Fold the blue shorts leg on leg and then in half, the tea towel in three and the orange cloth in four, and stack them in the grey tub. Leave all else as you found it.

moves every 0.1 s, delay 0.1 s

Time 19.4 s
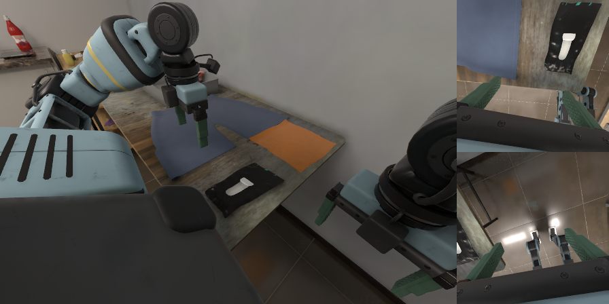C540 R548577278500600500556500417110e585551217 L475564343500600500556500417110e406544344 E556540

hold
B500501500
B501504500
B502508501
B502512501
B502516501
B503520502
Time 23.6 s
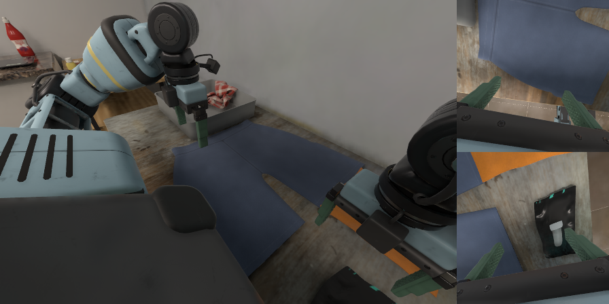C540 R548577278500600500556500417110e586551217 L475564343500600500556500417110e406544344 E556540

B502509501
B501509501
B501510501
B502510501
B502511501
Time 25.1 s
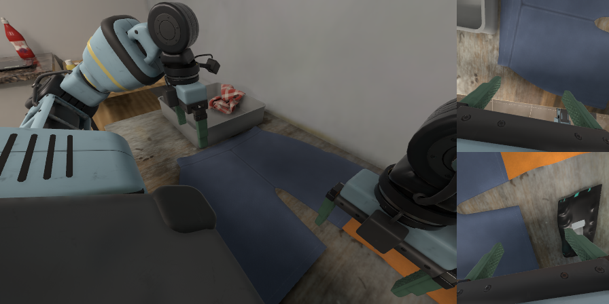C540 R548577279500600500556500417110e585551217 L475564343500600500556500417110e406544344 E556540

B501507501
B501507501
B501506500
B501506500
B501505500
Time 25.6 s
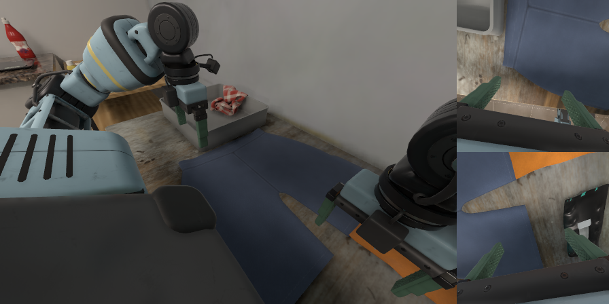C540 R548577279500600500556500417110e585551218 L475564343500600500556500417110e406544345 E556540

B501504501
hold
B500502500
hold
hold
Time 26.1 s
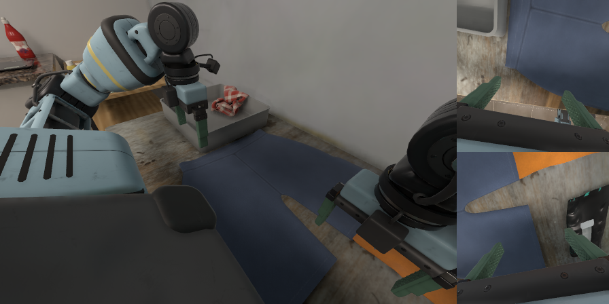C540 R548577279500600500556500417110e585551217 L475564343500600500556500417110e406544344 E556540

hold
hold
hold
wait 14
E497501
E480506
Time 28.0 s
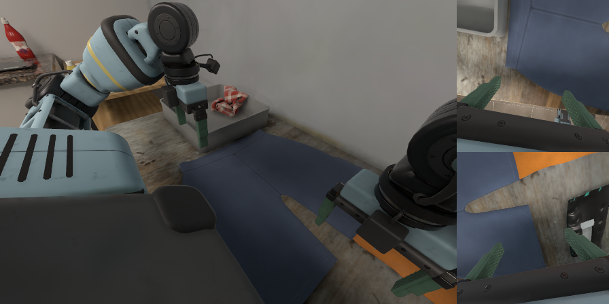C540 R548577278500600500556500417110e585551217 L475564343500600500556500417110e406544344 E556540

E450515
E416526
E388534
E374538
E376537
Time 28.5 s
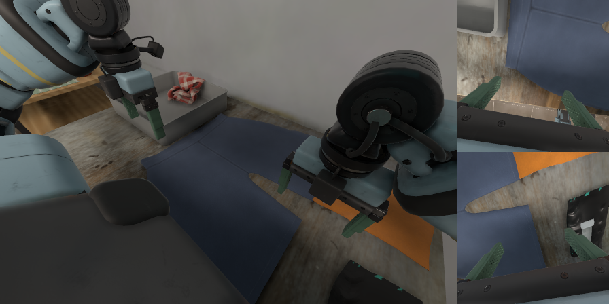C544 R536576289500600500573500432110e586549238 L450562336500600500573500432110e383542321 E543544

E396532
E429522
hold
hold
hold
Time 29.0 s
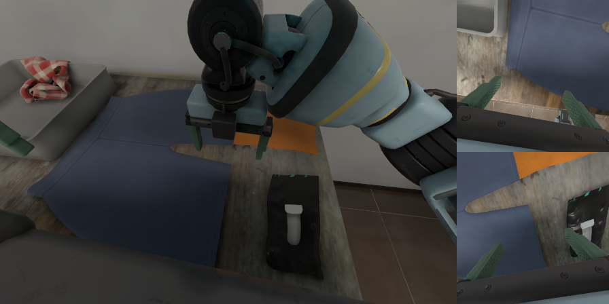C554 R497572303500600500598500483110e567546287 L400559295500600500598500483110e351539246 E510554

hold
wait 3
B499502501
B497508502
B494516503
B491523505
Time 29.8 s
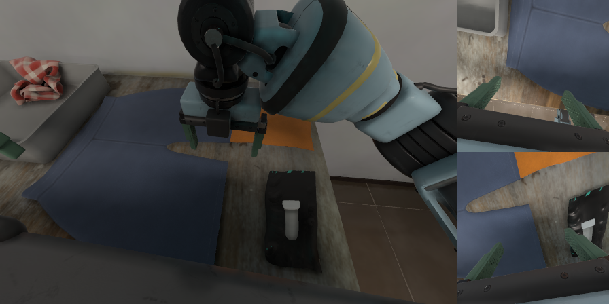C554 R496572303500600500599500484110e565546288 L399559293500600500599500484110e350539244 E509554

B488528507
B487531508
B487532507
B487531507
B489528506
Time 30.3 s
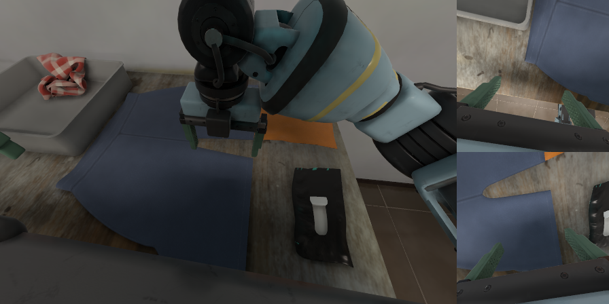C554 R496572303500600500599500484110e566546288 L399559293500600500599500484110e351539244 E509554

B491523506
B494516504
B497508502
B500503501
B502504501
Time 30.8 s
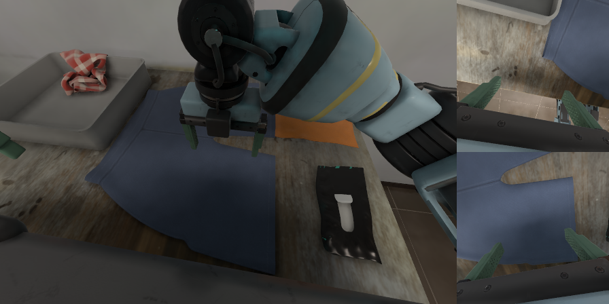C554 R496572303501600500599499484110e566546288 L399559293500600500599500484110e351539244 E509554

B505509503
B508516505
B510522506
B512526507
B514529509
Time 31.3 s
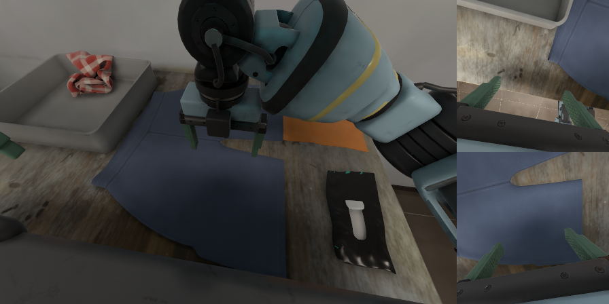C554 R496572303500600500599500484110e566546288 L399559293500600500599500484110e351539244 E509554

B515532510
B516534510
B517536510
B518537511
B518537511
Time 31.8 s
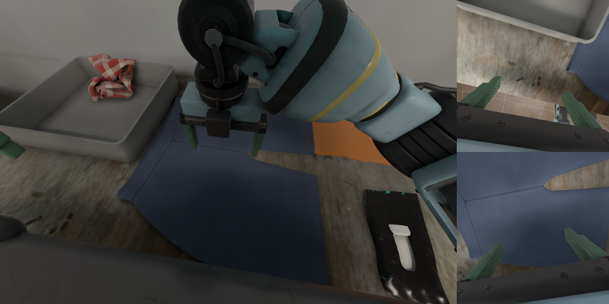C554 R496572303500600500599500484110e566546288 L399559293500600500599500484110e351539244 E509554

B517536510
B516534510
B515532510
B513529509
B512525507
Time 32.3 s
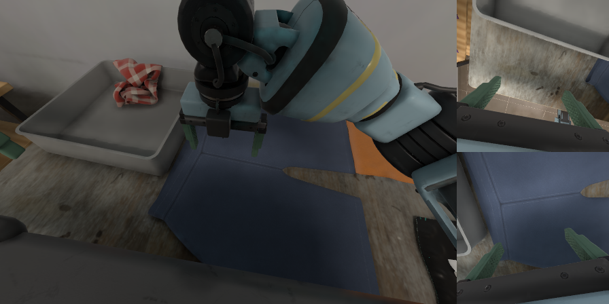C554 R496572303500600500599500484110e564546290 L399559293500600500599500484110e350539244 E509554

B510520506
B508516504
B505511503
hold
hold
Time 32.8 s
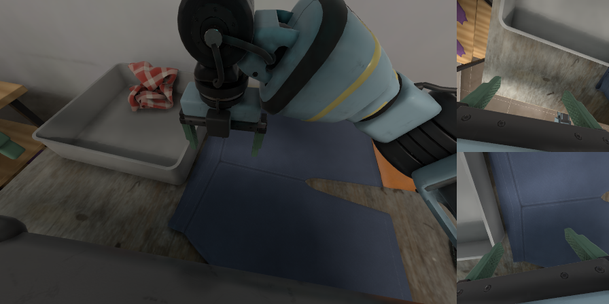C554 R496572303500600500599500484110e566546288 L399559293500600500599500484110e351539244 E509554

hold
hold
hold
hold
hold
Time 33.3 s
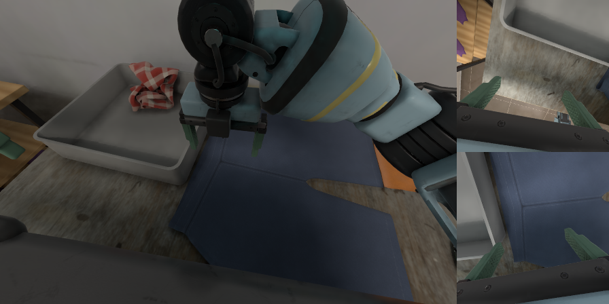C554 R496572303500600500599500484110e566546288 L399559293500600500599500484110e351539244 E509554

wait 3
L500501500
L500501501500499499500
L500502501
L500502501500499499500
L501503501500498498500
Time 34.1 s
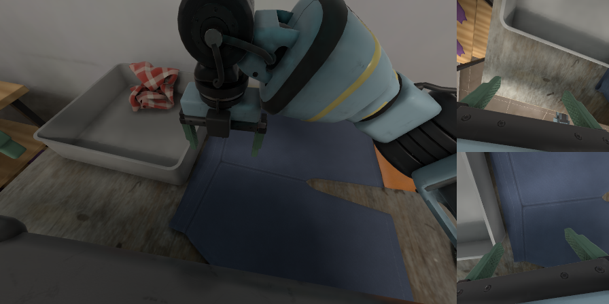C554 R496572303500600500599500484110e566546288 L399559294501600500599499485110e351539244 E509554

L501503501500498498500
Re500500500 L501503502500498498500e500508501
L502504503501498497500
L503504504501498497500
L503505503500498497500e501507501
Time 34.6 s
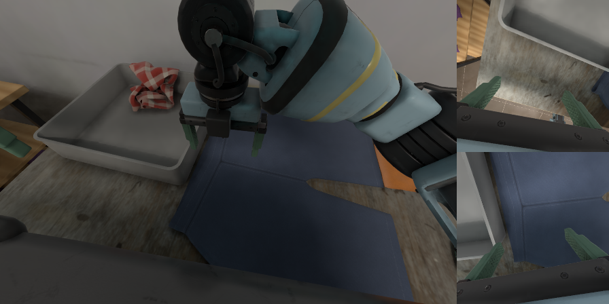C554 R496572303500600500599500484110e566546288 L400561294505600501599495489110e351542244 E509554

L504505504500498497500e501509503
L505505505501498497500e502510505
L506505505500499496500e502508505
L507505505500499496500e502509505
L508505506500499496500e502510506
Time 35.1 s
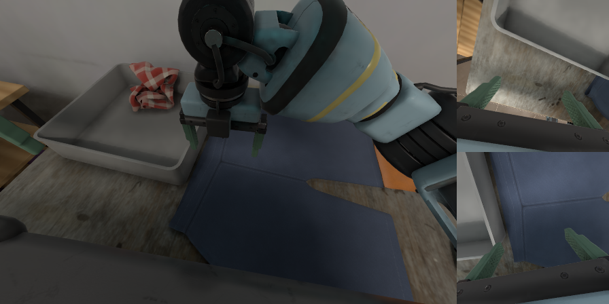C554 R496572303500600500599500484110e566546288 L402564297511599501599489492110e352546245 E509554

L510505507501499497500e503509508
L511505507501500497500e505509511
L513504508501500496500e504509510
L514503509500500496500e505507513
L514503509500501497500e505506513
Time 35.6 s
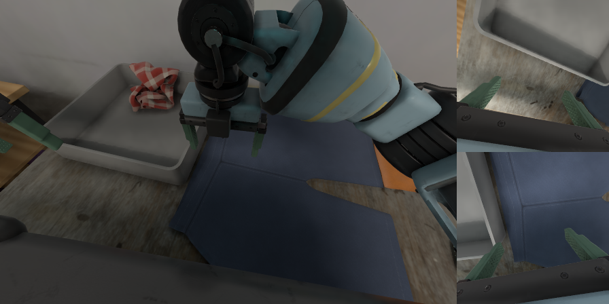C554 R496572303500600500599500484110e566546288 L408566300517598502598483493110e353551250 E509554

L515502509501502498500e506506515
L517501509501502498500e506503515
L518501509e506501516
L518500509501502499500e506499515
L517499509502502499500e507498515
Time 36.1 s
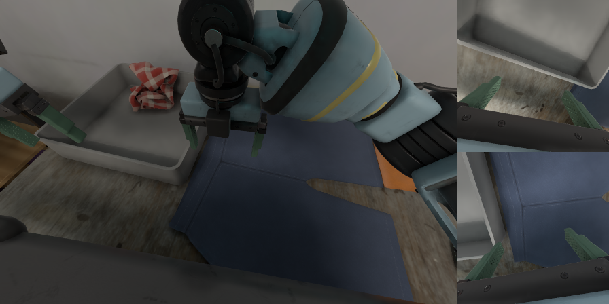C554 R496572303500600500599500484110e566546288 L416567305521598502597479490110e357553258 E509554

L517498509502502500500e507496516
L517498508501503501500e507494517
L517497507502503501500e508492516
L516496507502502501500e507491514
L515496507502502502500e507490514
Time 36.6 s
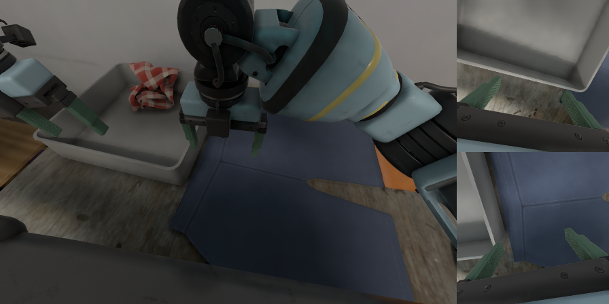C554 R496572303500600500599500484110e566546288 L426566310520598504597480485110e361551267 E509554

L513496507502502503500e506489513
L512496506502502503500e508488513
L512495505502501503500e506488511
L511495505502501503500e506486510
L509496505502501503500e505486508
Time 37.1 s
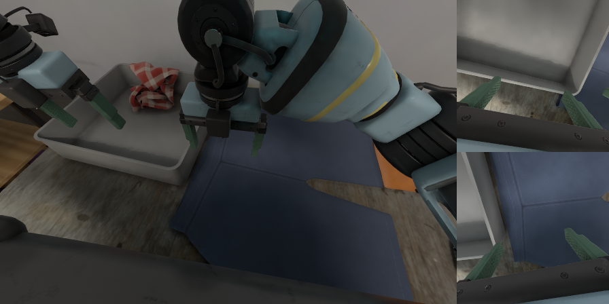C554 R496572303500600500599500484110e566546288 L433564313515599507597486481110e365545274 E509554

L507496505503501503500e504487506
L506496504503501504500e504488506
L505495504502500504500e504489506
L504496504502500503500e505488505
L503497503502500503500e503488503
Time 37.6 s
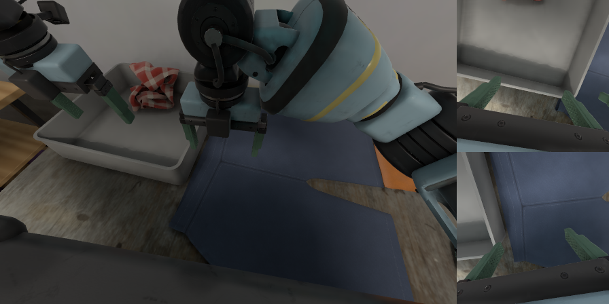C554 R496572303500600500599500484110e566546288 L437562315509599511598494480110e368538278 E509554

L503497502502500503500e503489503
L502497502501500502500e502492502
L501497502501500502500e501493502
L501498502e502495502
L501499501501500501500e502496500
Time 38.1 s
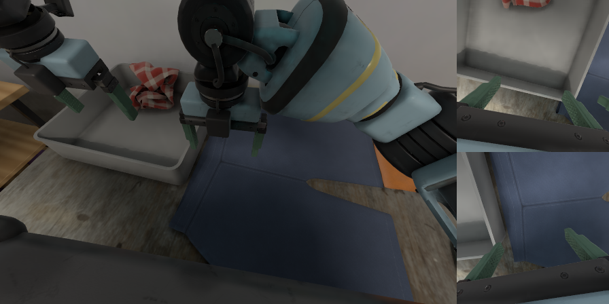C554 R496572303500600500599500484110e566546288 L438560317505599514598498479110e369533280 E509554

L500499501
hold
hold
R502500501500500500495 L502500500500500500495
R510500504501500500500e511493499 L508501504501500500500
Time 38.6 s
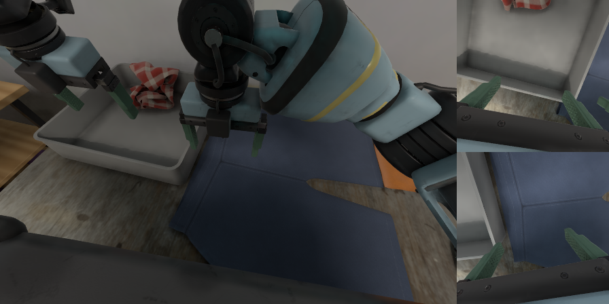C554 R496572303500600500599500484110e566546288 L438560317503599515598500479110e370531280 E509554

R519500509502501500492e522485498 L515502508502500500487
R530500514503501499500e533477495 L523503513502501500500
R537500518504501499491e540472491 L529504516503501499492
R540500519505501500500e541468487 L531505517503501499500
R540501519504501500493e538481486 L529506517503501500493
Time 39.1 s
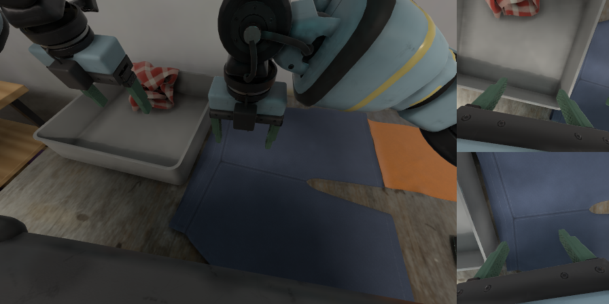C554 R508572308501600505599499483088e579537286 L448561322504598518598500479088e377531287 E509554

R540501519504501499500 L529506517504501499500
R540502520504502499493 L529507516504501499493
R540501521504502499500 L528507516503501499500
R540501521504501499494 L527508517503501499493
R540502520505501499500 L526509516503501499500
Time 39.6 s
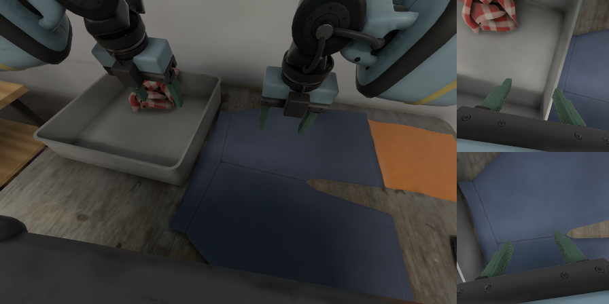C554 R527573317502599512598500481074e596533279 L462564330505597523597500477074e389531296 E509554

R540502520505501499494 L525509516503501499495
R539502520504501499500 L524510516503501500500
R539502521504502499496 L523510515503501500496e520501509
R539503521504502499500 L523510515503501499500e519501508
R538504521504501499496 L522510515503500499496
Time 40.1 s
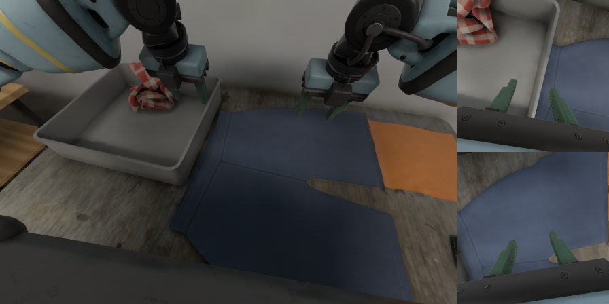C554 R551574330504598520598500478058e608535271 L477570340506596528597501475058e401533302 E509554

R538506521504501499500 L521512515502500499500
R538507522504501499496 L520513514502501499496
R538510521504502499500 L519514514502501499500
R537511521504502499497 L519515514502501500497
R537513521504501499500 L518516513502501500500
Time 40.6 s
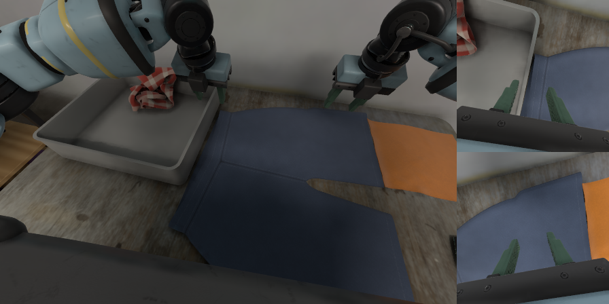C554 R572577341506596527597500476050e615537266 L488576347508595531597500474050e411536306 E509554

R537514522503501499500 L517517513502501499497
R536515522503502499500 L516517513502501499500
R534516521504501499496 L515517512502501499500
R535517522504501499500 L515518511502500499500
R533516521503502499500 L513517511502500500500e515504502
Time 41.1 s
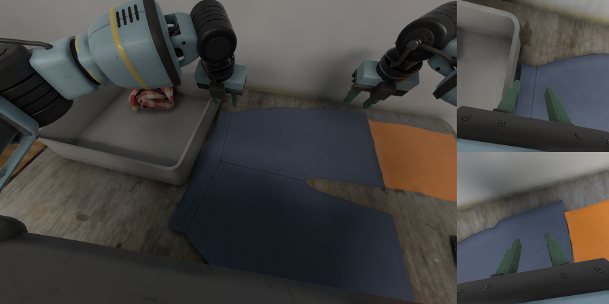C554 R592585352509594532597500474043e617541264 L497585354509594534596500472044e420541308 E509554

R525513517503501499500 L510515508
R518509512 L506510506501501499503
R509504505 L503505503
R502501502501501500503 L501501501500500500495
R500500500
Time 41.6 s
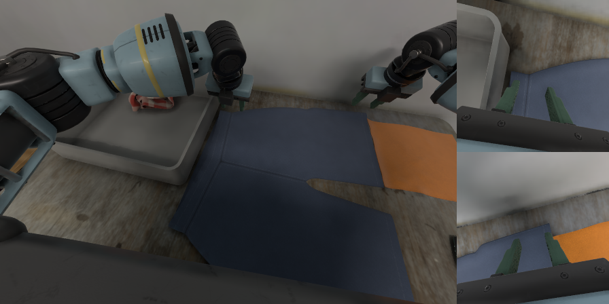C554 R604591360510593535596500473043e615544265 L502592358510593536596500472047e425544308 E509554

hold
R500499500500500500496
hold
hold
hold
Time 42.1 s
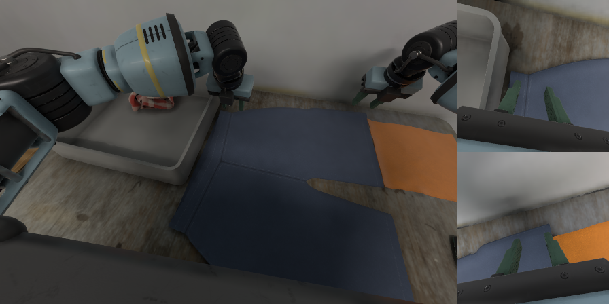C554 R604591360510593536596500472042e615544265 L502592358510593536596501472042e426543309 E509554

R500503502 L500502503
R500507504 L501505505
R501511506 L503508507
R500512507500500499500 L503511508501500499500
R500514506 L502513507
R500515504 L501514505
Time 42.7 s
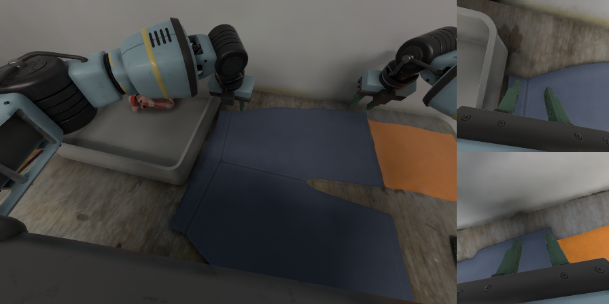C554 R604595362511593536596500472042e613546267 L503595361510593536596500472042e427545309 E509554

R500515502 L501513502
R501514501 L501514500
R501511500 L500511500
R500508500 L500507500
hold
